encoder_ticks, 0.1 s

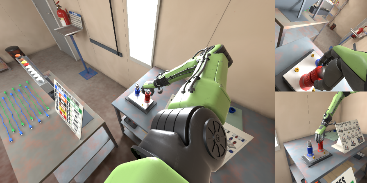R joints -53 90 88 6 79, 360 -525 976, 2 -6 -100, 98 19 1, 39, tips 14 18 124, 24 71 125, 7 73 126, -10 41 62. Torso joints 878. Base. Head -52 50. Camera 97 -60 1629, 40 -51 -77, -79 -61 0
1448,3068,3050,2115,2948,39,14,18,124,24,71,125,7,73,126,-10,41,62,878,0,0,2048,1456,2617

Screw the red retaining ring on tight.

1444,3069,3059,2073,3039,24,16,27,123,23,67,125,6,68,124,-10,41,59,877,0,0,2048,1456,2617
